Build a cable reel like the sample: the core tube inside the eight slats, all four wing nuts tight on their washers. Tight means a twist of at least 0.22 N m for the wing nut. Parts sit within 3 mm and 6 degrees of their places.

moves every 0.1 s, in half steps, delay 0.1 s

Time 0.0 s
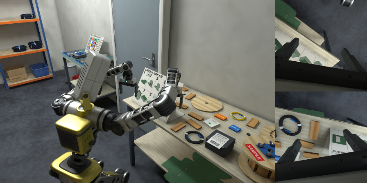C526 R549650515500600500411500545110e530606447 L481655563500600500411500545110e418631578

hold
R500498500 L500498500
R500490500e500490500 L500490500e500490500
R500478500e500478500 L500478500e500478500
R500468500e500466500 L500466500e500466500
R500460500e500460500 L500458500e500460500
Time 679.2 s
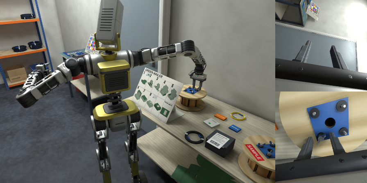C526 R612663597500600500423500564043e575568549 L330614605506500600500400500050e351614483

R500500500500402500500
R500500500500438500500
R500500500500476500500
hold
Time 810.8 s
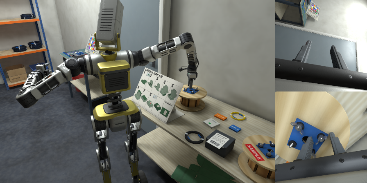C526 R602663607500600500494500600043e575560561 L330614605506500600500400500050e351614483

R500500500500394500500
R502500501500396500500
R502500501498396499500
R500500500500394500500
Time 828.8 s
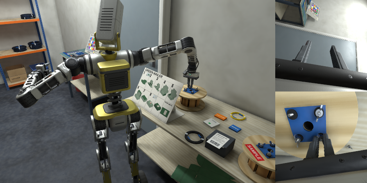C526 R602663607500600500422500563013e576565556 L330614605506500600500400500050e351614483

hold
R500500500500502500500
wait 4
R500502500
hold
hold
R498502499500544500500
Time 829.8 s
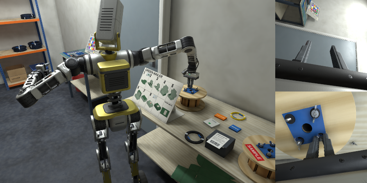C526 R602663607500600500428500569013e576565556 L330614605506500600500400500050e351614483

R498502499500588500500
R498502499500606500500
R501502498500600500500
R501502498500564500500
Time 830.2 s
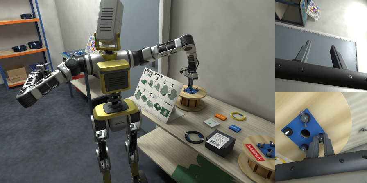C526 R602663607500600500470500595014e575562559 L330614605506500600500400500050e351614483

hold
hold
R501502498500504500500
hold
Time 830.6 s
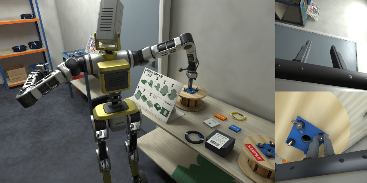C526 R602663607500600500496500600014e575561560 L330614605506500600500400500050e351614483

R501502498500502500527
hold
hold
R500500500500502500500
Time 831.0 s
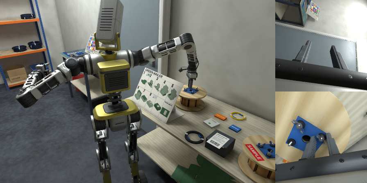C526 R602663607500600500497500600041e575561560 L330614605506500600500400500050e351614483

hold
hold
R500494500
R501486503
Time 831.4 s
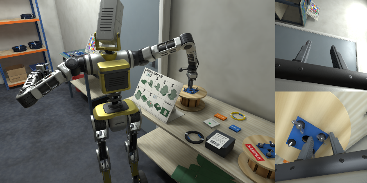C526 R602664607500600500498500600041e575561560 L330614605506500600500400500050e351614483

R499476509
R499472516
R498472532500498500500
R499476549500494500500
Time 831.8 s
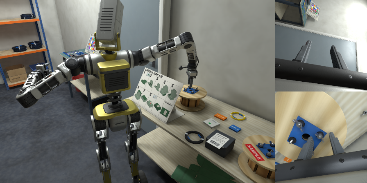C526 R602659609500600500498500600041e574559560 L330614605506500600500400500050e351614483

R499490564500490500500
R498502573500488500500
R498512577500484500500
R497516579500482500500
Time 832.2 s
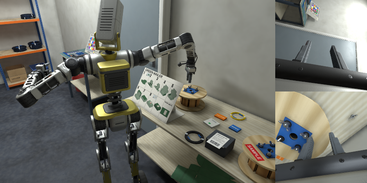C526 R602656622500600500492500600041e576562567 L330614605506500600500400500050e351614483

R497516579500482500500
R498518577500482500500
R497524574500484500500
R498534570501488498500
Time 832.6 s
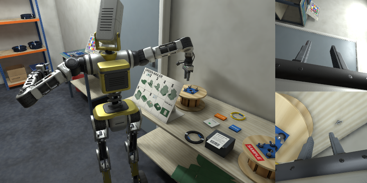C526 R601660638499600500479500598041e578571579 L330614605506500600500400500050e351614483

R500546562501492498500
R501554553
R500558540500498500500
R500558526
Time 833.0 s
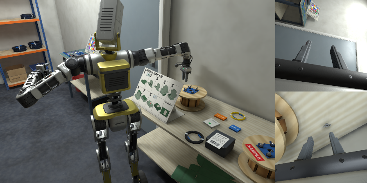C526 R601669652500600499472500596041e577583592 L330614605506500600500400500050e351614483

R500558514
R499558509
R498552506
R498542503
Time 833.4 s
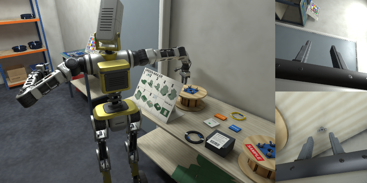C526 R601682656499600499472501596041e574592599 L330614605506500600500400500050e351614483

R499530502
R499520502
R500510500
hold
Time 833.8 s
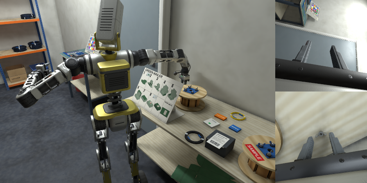C526 R600689657499600499472500596041e573596602 L330614605506500600500400500050e351614483

hold
R500502500
R499504502503500499500
R499508502
R500510500
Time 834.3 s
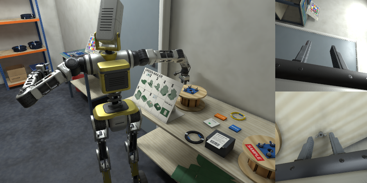C526 R600690657500600500472500596041e573596602 L330614605506500600500400500050e351614483

R498514499
R498516499
R501516498
R503514499
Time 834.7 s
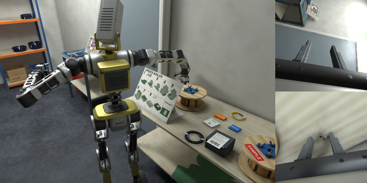C526 R600692657500600501472499596041e572598603 L330614605506500600500400500050e351614483

R502510501
hold
R499502502
hold
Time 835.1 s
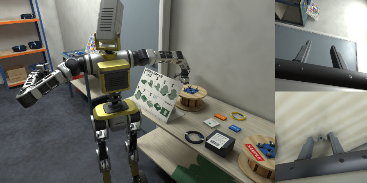C526 R600695657500600501472499596041e571599604 L330614605506500600500400500050e351614483

hold
hold
R501500498500500500497
R501500498500500500507
hold
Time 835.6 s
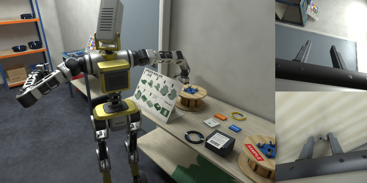C526 R600695657500600501472499596038e571600604 L330614605506500600500400500050e351614483

hold
hold
hold
R501500498500500500462
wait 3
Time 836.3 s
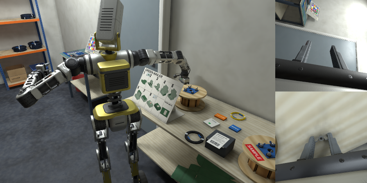C526 R601695656500600501472499596033e571599604 L330614605506500600500400500050e351614483

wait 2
R498494499
R498490499
R500482500
R500476500
R500466500500498500500
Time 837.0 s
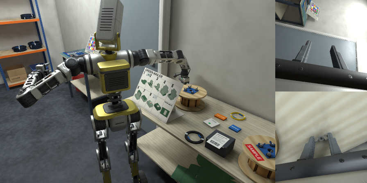C526 R600693656500600501472499596033e572598603 L330614605506500600500400500050e351614483

R498460499500496500500
R499452497500490500500
R500446496500482500500
R500442493499474502500
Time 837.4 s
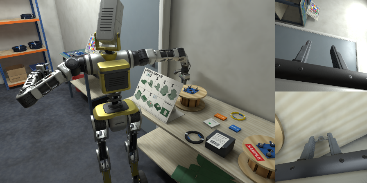C526 R600684656500600501468499595033e574592599 L330614605506500600500400500050e351614483

R499446487497470501500
R500454478497466501500
R502460475500464500500e510470466
R502466471500462500500e509472463
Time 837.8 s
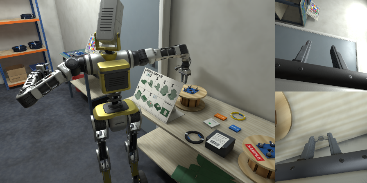C526 R600673653500600500448500586033e577584594 L330614605506500600500400500050e351614483

R502470468499462502500
R502472468499462502500
R500476467500462500500
R500474467500462500500
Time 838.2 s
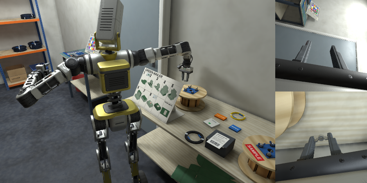C526 R601666646500600500426500568033e578578586 L330614605506500600500400500050e351614483

R500474467500464500500
R502478468500464500500
R502484468500462500500
R501486465499462502500
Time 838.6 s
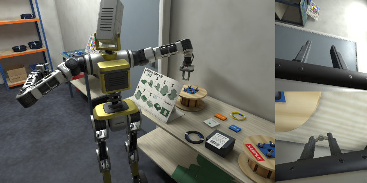C526 R601661639500600500411500545033e579573579 L330614605506500600500400500050e351614483

R501488465499462502500
R501490465500462500500
R501490465500464500500
R501490465500464500500
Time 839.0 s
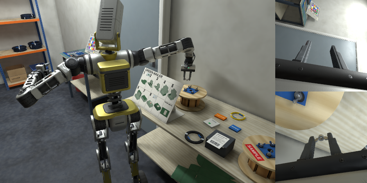C526 R601658632500600500402500518033e578569572 L330614605506500600500400500050e351614483

R501492465500462500500
R501492465500462500500
R502492463498462499500
R503492466500462500500
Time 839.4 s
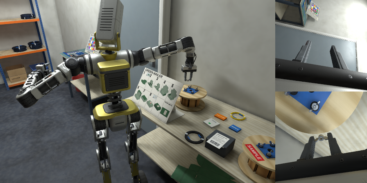C526 R601656624500600500401500490033e578566566 L330614605506500600500400500050e351614483

R501492465500464500500
R501492465499464502500
R501494465500462500500
R499496464500462500500
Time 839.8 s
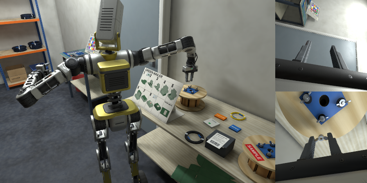C526 R602655617500600500407500463033e576565559 L330614605506500600500400500050e351614483

R499498464500462500500
R499500464500462500500
R501502465500462500500
R500502467500462500500
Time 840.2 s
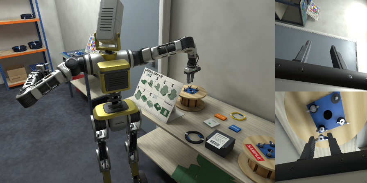C526 R601654609500600500422500438033e575564552 L330614605506500600500400500050e351614483

R500502467498462499500
R501500465498464499500
R501500465500464500500
R501502465500462500500
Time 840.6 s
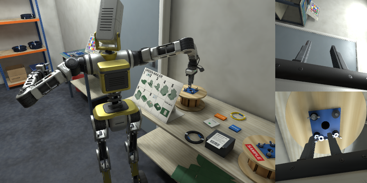C526 R601654602501600500442500419033e573564546 L330614605506500600500400500050e351614483

R501502465500462500500
R501502469499466502500
R501502472499468502500
R502504475500472500500
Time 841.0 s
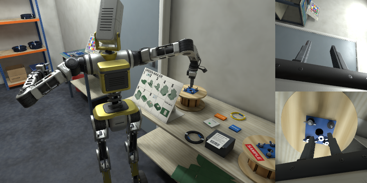C526 R602655595500600500466500406033e571564540 L330614605506500600500400500050e351614483

R502504478500476500500
R500506481500480500500
R501506484500482500500
R499508487500482500500
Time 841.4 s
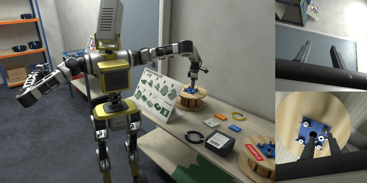C526 R602656590500600500484500401033e569565536 L330614605506500600500400500050e351614483

R500508488500484500500
R501508491500490500500
R502508494500494500500
R499506497
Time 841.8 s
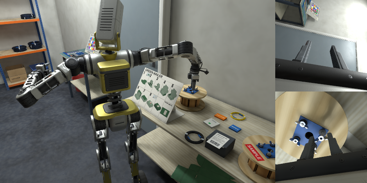C526 R602657587500600500495500400033e569566534 L330614605506500600500400500050e351614483

R498504499
hold
hold
hold
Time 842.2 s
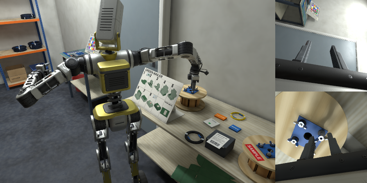C526 R602658587500600500497500400033e569567534 L330614605506500600500400500050e351614483

hold
R500502500
R501504498
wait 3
R500502500
hold
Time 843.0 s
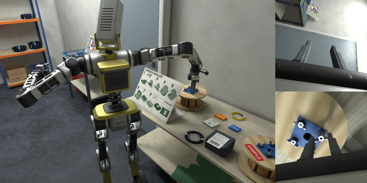C526 R602659587500600500497500400033e569567534 L330614605506500600500400500050e351614483

R500502500
R500504500
hold
R500504500e501494506
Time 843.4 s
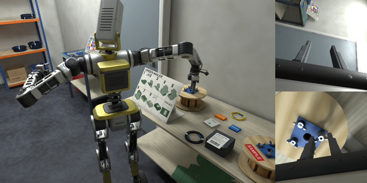C526 R602660587500600500497500400033e569567534 L330614605506500600500400500050e351614483

Re500492507
hold
hold
hold
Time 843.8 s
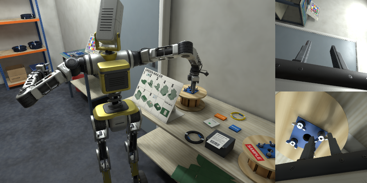C526 R602660587500600500497500400033e569566535 L330614605506500600500400500050e351614483

R500502500
R500504500
R500506500
R500506500
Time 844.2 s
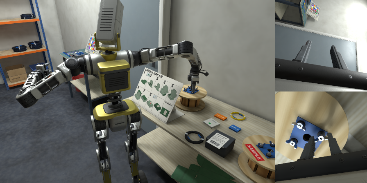C526 R602661587500600500497500400033e569567535 L330614605506500600500400500050e351614483

R500506500
R500506500
R500506500
R500506500
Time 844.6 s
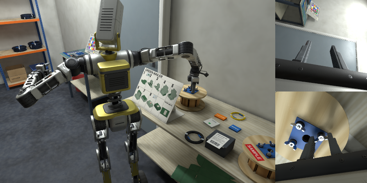C526 R602662586500600500496500400033e569567536 L330614605506500600500400500050e351614483

hold
hold
R500506500500540500500e504474524
R500506500500582500500e503464533
R500506500500600500500e502472530
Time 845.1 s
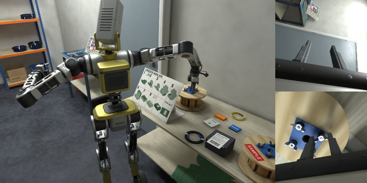C526 R602662586500600500486500401033e570565537 L330614605506500600500400500050e351614483

R500506500500600500500
R500506500500600500500
R500504500500600500500
R500506500499602502500
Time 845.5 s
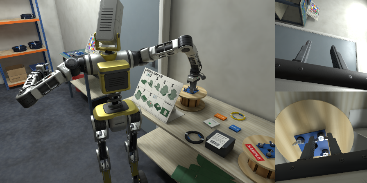C526 R602662586501600500424501436033e570560542 L330614605506500600500400500050e351614483

R500506500499602502500
R500506500500602500500
R500506500500600500500
R500506500500600500500
